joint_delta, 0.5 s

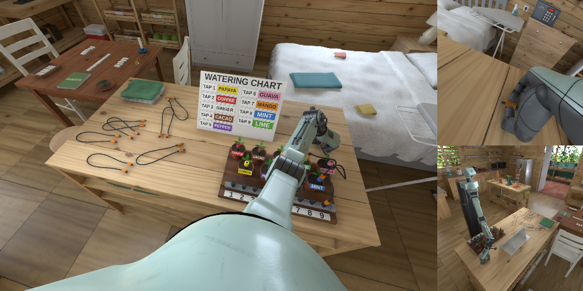R joints 20 51 40 -36 -72 86, 780 -366 817, 22 -5 -97, -10 -100 3, 3, tips 22 39 128, 24 69 130, 8 53 81, -13 49 73. Torso joints 575. Base. Camera 102 18 1548, 59 15 -79, 25 -97 0

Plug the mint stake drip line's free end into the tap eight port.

R499496539506472480497t501506499i501495498m500500501r500500500 B500500500
